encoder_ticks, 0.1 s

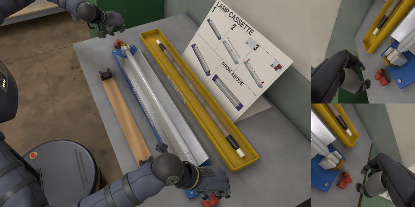R joints 37 59 -17 82 42 -64 -6, 614 -573 85, 11 -39 -92, 99 4 10, 14, tips 15 26 124, 15 67 125, 6 43 74, -10 40 66, -22 39 60. L joints 83 49 -88 112 36 -89 59, 581 259 85, 8 40 -91, -99 -4 -11, 15, tips 15 -25 124, 16 -68 125, 6 -43 75, -10 -40 66, -21 -39 60. Torso joints 656. Base. Camera 386 -701 779, 23 56 -79, 92 -38 -1
2473,2720,1856,2976,2521,1315,1974,14,15,26,124,15,67,125,6,43,74,-10,40,66,-22,39,60,2987,2600,1052,3318,2459,1031,2724,15,15,-25,124,16,-68,125,6,-43,75,-10,-40,66,-21,-39,60,656,0,0,2048

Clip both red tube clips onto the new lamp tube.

2452,2715,1857,2971,2514,1338,1980,15,15,26,124,15,68,125,6,43,74,-10,40,66,-21,39,60,2968,2600,1045,3314,2439,1043,2735,15,15,-25,124,15,-68,125,6,-43,74,-10,-40,65,-21,-39,59,655,0,0,2048
